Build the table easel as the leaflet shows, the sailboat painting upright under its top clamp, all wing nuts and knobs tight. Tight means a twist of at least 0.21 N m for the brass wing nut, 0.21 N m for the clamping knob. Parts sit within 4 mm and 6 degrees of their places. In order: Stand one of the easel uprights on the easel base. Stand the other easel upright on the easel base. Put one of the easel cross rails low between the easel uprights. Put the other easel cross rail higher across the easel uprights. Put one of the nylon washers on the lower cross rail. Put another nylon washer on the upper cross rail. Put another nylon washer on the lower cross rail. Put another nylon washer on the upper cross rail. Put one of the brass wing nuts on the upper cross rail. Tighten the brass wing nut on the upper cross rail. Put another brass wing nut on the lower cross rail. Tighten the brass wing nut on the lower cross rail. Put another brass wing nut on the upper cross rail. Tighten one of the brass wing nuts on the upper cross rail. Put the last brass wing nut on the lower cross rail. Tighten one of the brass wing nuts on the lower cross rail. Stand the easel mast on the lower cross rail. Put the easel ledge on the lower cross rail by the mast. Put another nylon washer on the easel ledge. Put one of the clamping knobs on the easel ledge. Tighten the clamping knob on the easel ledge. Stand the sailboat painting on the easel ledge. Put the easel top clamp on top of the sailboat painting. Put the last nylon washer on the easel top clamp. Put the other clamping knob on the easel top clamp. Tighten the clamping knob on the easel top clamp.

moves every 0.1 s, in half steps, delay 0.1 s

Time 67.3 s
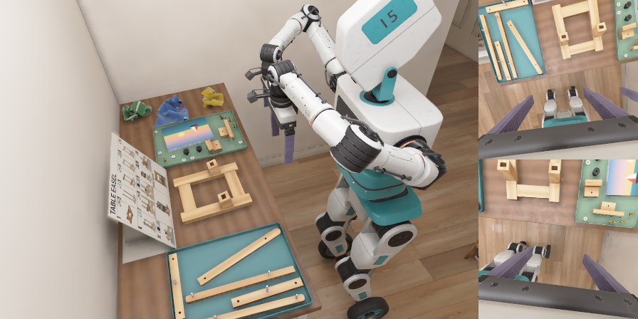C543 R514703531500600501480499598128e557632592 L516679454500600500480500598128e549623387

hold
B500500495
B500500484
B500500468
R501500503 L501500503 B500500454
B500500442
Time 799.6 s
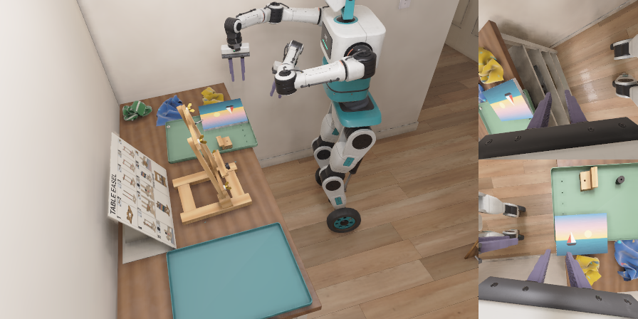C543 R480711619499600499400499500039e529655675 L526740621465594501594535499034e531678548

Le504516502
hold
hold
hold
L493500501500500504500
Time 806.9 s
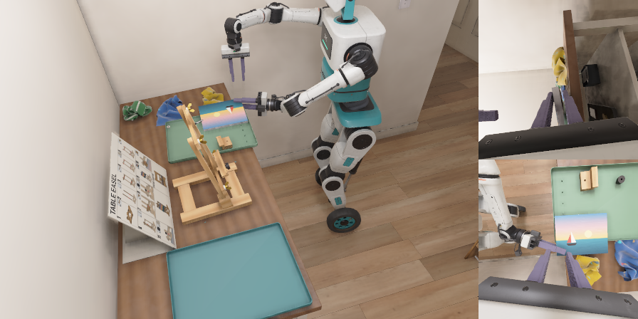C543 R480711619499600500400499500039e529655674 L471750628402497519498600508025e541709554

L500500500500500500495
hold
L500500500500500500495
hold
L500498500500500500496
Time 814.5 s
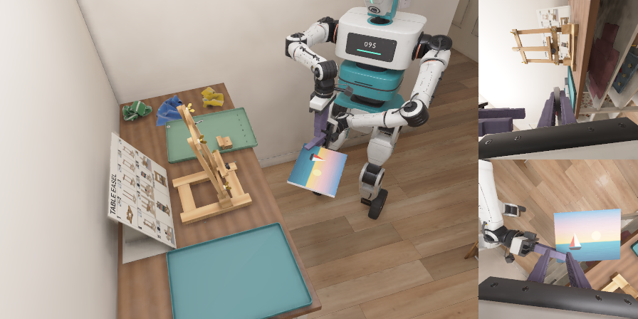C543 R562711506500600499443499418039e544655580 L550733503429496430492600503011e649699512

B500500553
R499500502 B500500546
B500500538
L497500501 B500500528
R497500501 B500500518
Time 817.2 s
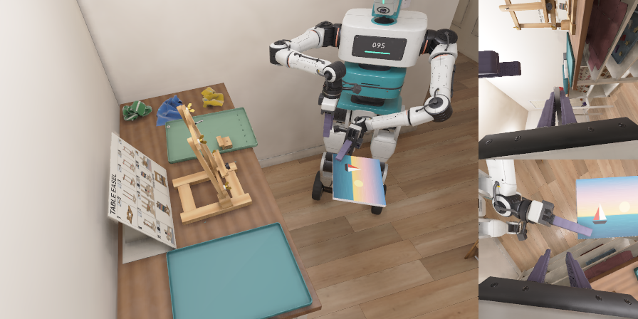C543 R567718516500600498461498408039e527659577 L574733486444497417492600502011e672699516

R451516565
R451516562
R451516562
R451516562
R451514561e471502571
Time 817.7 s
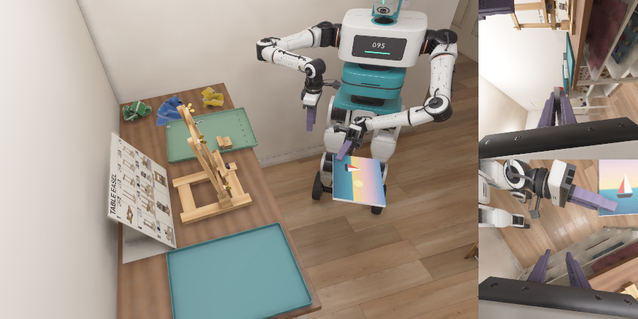C543 R553722533500600498461499408039e515663594 L574733486444497417492600502011e672699516

R455514558
R460514553
R469512543
R480508530
R489504517
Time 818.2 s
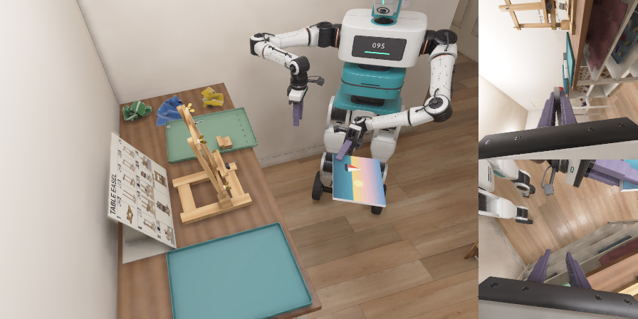C543 R542726546500600499461499408039e508665612 L574733486444497417492600502011e672699516

hold
hold
hold
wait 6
L499500497
L496504496499504497500e507504499
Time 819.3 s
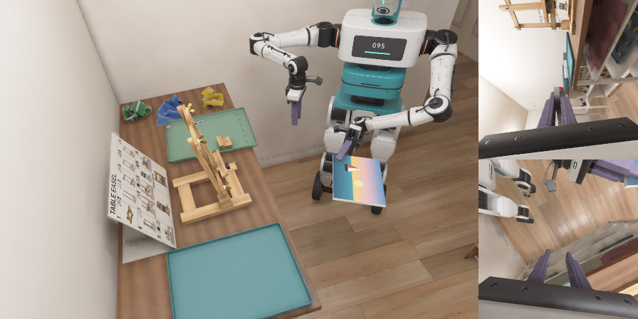C543 R541726548500600499461499408039e508665614 L574733486444497417492600502011e672699516

L493506492498506495500
L493510487496508494500e517508497
L489510486496510491500e523514498
L488512483496512489500e528514498
L488510483495514488500e532512498
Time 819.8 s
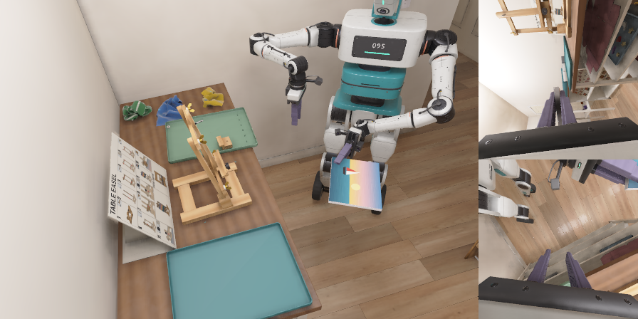C543 R542726548500600499461499408039e508665614 L572735484439498421497600501011e676701516

L491512482494516486500e537512498
L491510482495518484500e541512498
L494508481493520483500e546512498
L498504481489522481500e548512498
L502502483488524480500e552510499
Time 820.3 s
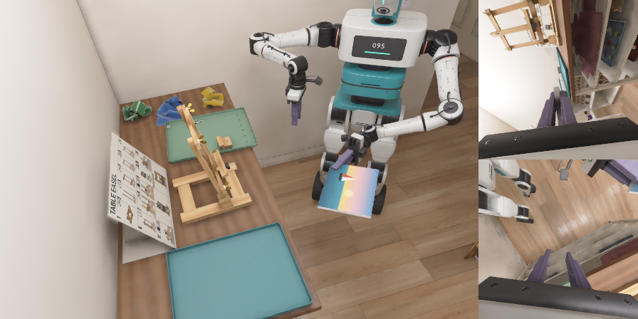C543 R542726548500600499461499408039e508665614 L570738479427505431510599496011e686704515

L505496485486526479500e553508502
L514492485484526478500e555504503
L522488487480528477500e558498500
L530484490475534474500e560486497
L541476494472538472500e565464490
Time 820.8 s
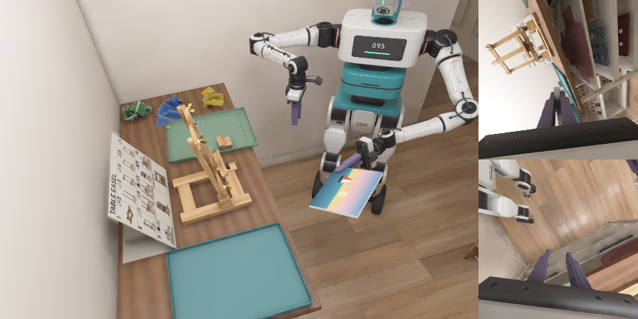C543 R542726548500600499461499408039e508665614 L573737474414514450528593478011e701705515

L557466498467542472500
L568460503463544475500
L576462509463544479500
L579464513465542485500
L580468518468538488500
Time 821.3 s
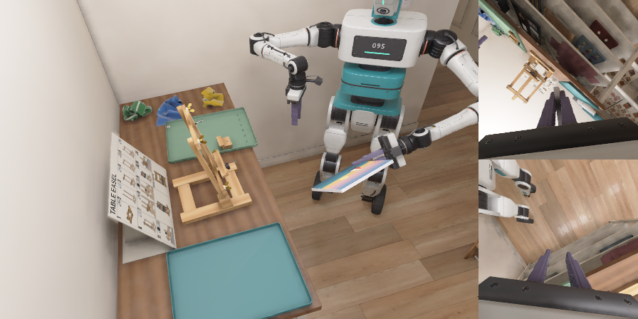C543 R541726548500600499461499408039e508665614 L589728474405526481533573439011e720692514

L581470521471536490500
L582468524472536493500
L585470527473536495500e546502528
L588472531476536499500
L589474532478534500500e540500527
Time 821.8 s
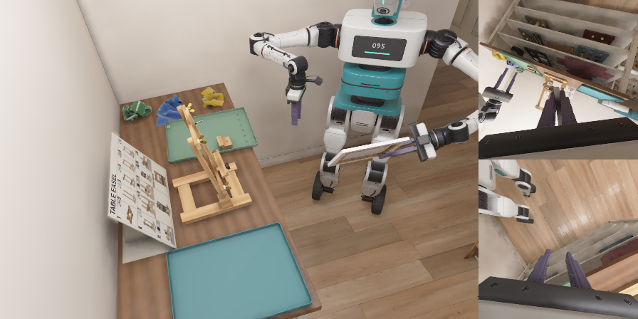C543 R541726548500600499461499408039e508665614 L611719480406533506512549414011e736689520

L588474531481532502500
L582476533483530503500
L579476531485528504500e526494520
L574480531487528503500
L568484530490524502500
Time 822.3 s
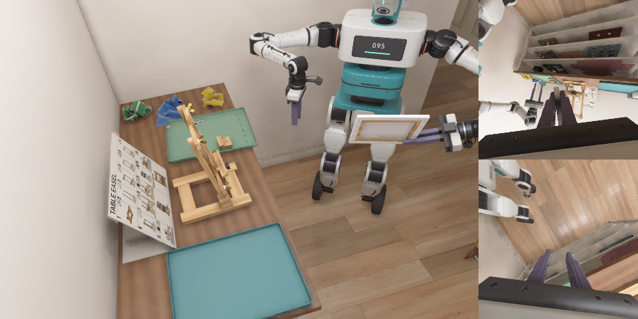C543 R542726548500600499461499408039e508665614 L635712489411536527484531406011e746687527

L559484525492520503500
L551486523494518504500e512500511
L540490518496514503500
L531494514496510503500
L521494508497508501500
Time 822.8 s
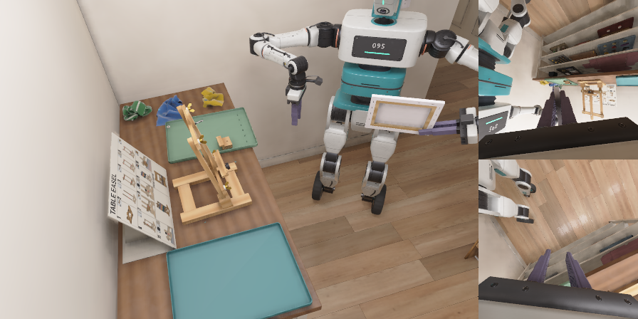C543 R542726548500600499461499408039e508665614 L650708496416537540467523409011e750685531

L511496505
hold
L500500500501500503500
hold
hold
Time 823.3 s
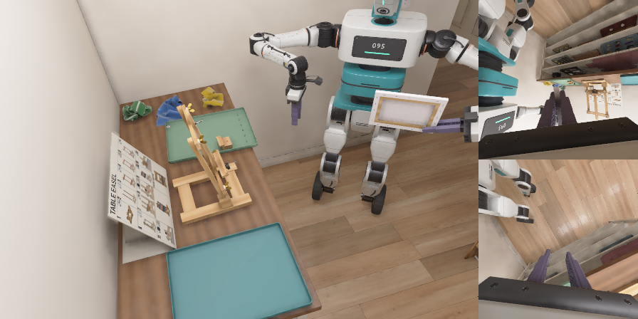C543 R541726548500600499461499408039e508665614 L653707498418537543463522410011e751685532

hold
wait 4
B501500499
B505500494
B513500484
B522499473
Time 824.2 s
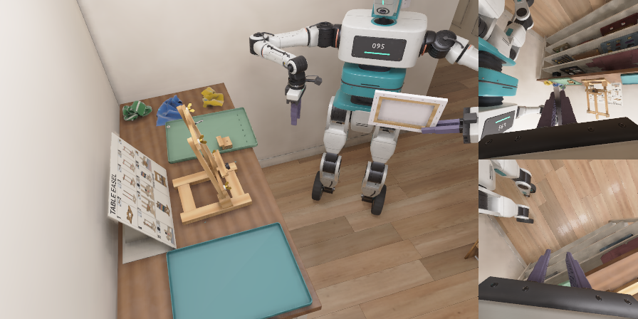C543 R540726548500600499459499409039e507665614 L651707496418537544462522410011e750685530

R498502499 L496500498 B531499463
R497502501 B539499454
L496500498 B546498445
B552497438
B557496432
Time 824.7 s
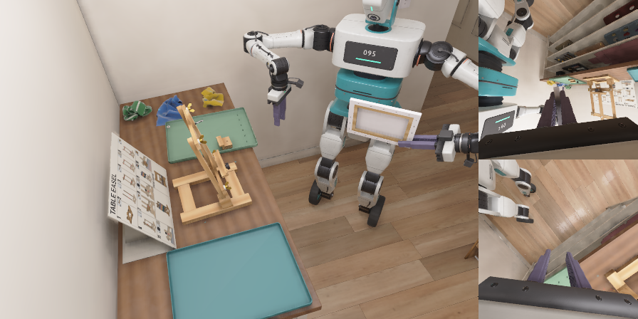C543 R521726549500600499445499417039e500665619 L621707479427537557447522418011e727685499

B561496427
B563496423
R499500502 B565495421
B565495421
B564495423
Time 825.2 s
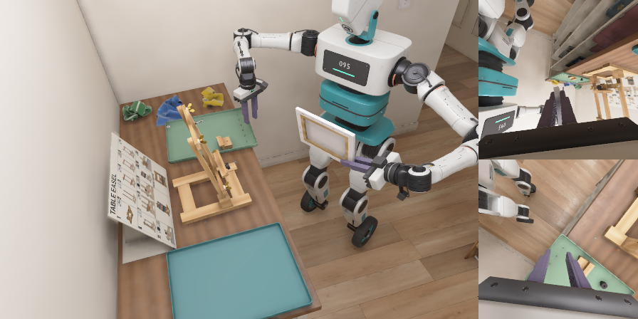C543 R489726557500600499423499436039e489665631 L565707462446537576426522436011e674685452

L499498502 B562496425
B559496429
B554497435
B548497442
R502500501 B542498450
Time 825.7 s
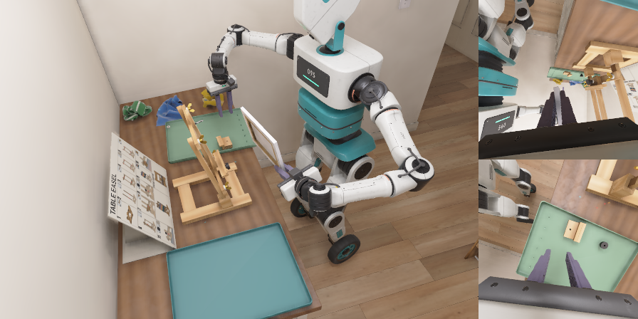C543 R462726573500600499409499459039e482665644 L510707461468537587412522458011e610685422

B534498458
R501500498 L503498499 B526499468
B518500478
B509500489
R501498498 L504500497
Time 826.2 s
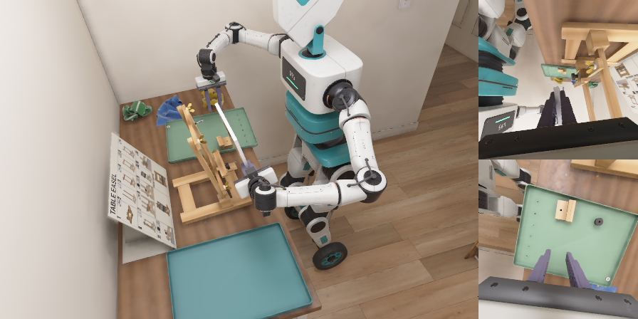C543 R451726583500600499404499471039e480665652 L484707466479537591407522470011e574685413

hold
hold
hold
hold
hold
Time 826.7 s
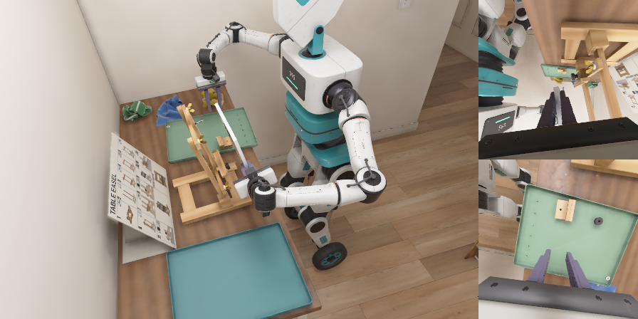C543 R451726583499600499404499471039e480665652 L485707466479537590407522470011e574685413

hold
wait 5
L494500499
L487502500
L476504499
L465506498500502500500
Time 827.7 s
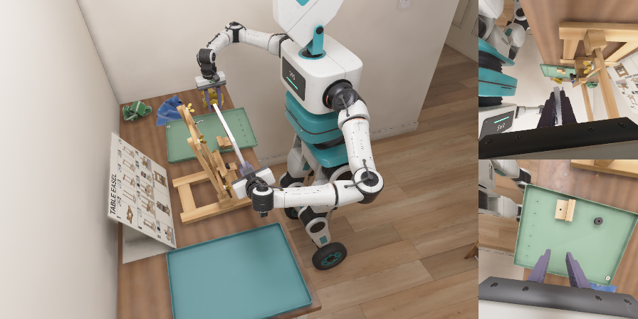C543 R451726583499600499404499471039e479665652 L483707466479537591407522470011e572685413

L457506496
L454506497
L454506497
L454508497497500501500
L459508497
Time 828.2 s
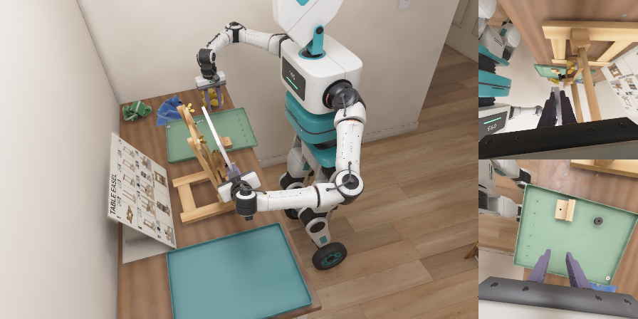C543 R451726583499600499404499471039e479665652 L471709464481538591407522471011e560689416

L465506498500500500500
L476504499
L485504499500500500500
L491502500
hold
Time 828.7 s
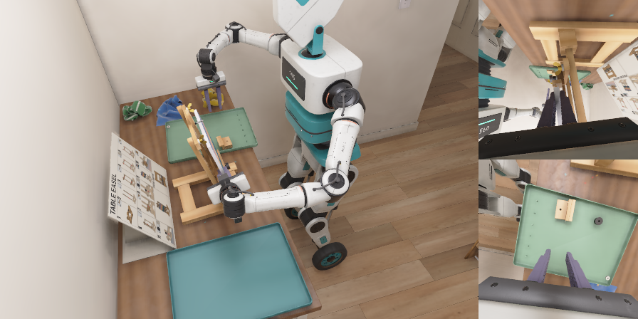C543 R451726583499600499404499471039e479665652 L464711464481539590407522471011e550690419

hold
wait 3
L503498499
hold
L502498501
hold
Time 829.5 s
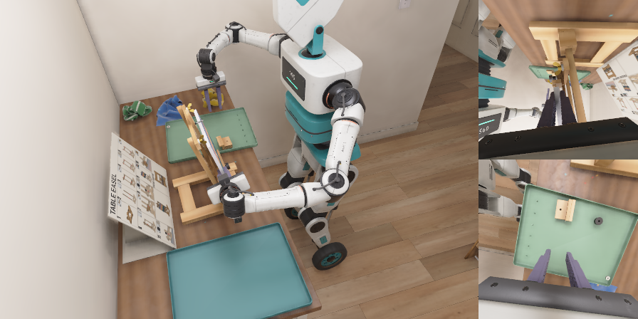C543 R451726583499600499404499471039e479665652 L464711464481539590407522471011e550690419

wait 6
L498500499
L497502496
L497504496
L497506496
L499506497
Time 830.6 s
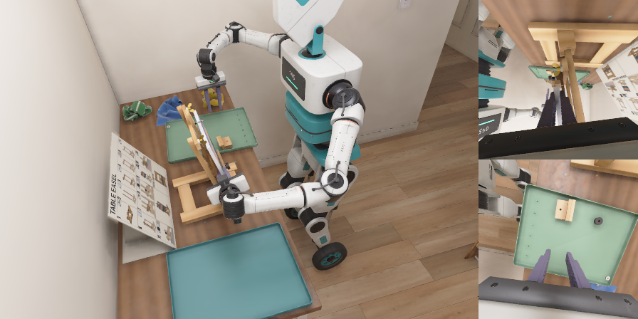C543 R451726583499600499404499471039e479665652 L463711463481539590407522471011e550690420

L500506500
L502508501
L502508501
L502508501
hold
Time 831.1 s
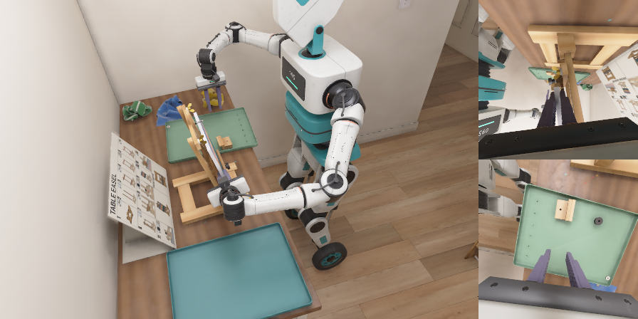C543 R451726583499600499404499471039e479665652 L463714463481539590407522471011e550691420

L500502500
L500500500
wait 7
L500500500500500500514
L500500500500500500513
hold
hold
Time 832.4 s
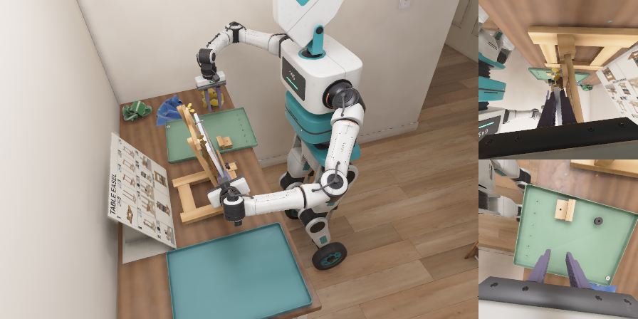C543 R451726583499600499404499471039e479665652 L463714463481539590407522471011e550691420

hold
hold
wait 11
L500498496
L501496489
L504492484
